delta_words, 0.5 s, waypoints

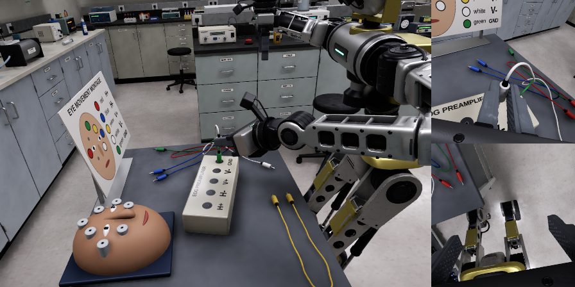R 147 210 1003, 0 100 0, 6 0 100, 110. L -1 336 635, -69 39 61, 66 -1 76, 11. Base. Camera 487, -2 48 88, 100 5 0

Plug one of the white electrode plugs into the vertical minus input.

R right 0 L left 7 down 26 away 4 tipaway 2 tipleft 2 close 11 B500500500
